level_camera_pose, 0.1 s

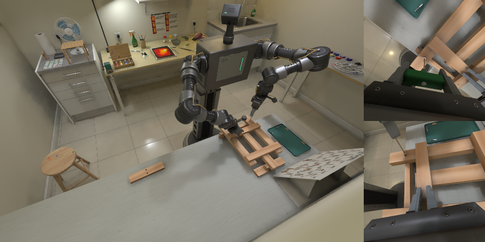R 376 870 726, 57 76 31, 48 0 -88, 12. L 494 803 845, -1 100 1, -64 0 -77, 75. Base. Camera 975, -1 73 69, 100 2 0
R594718431557576531548500412012 L624701461499600501436500423075 B500500500

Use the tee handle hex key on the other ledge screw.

R594719431557576531548500412012 L624701461498600500481500402065
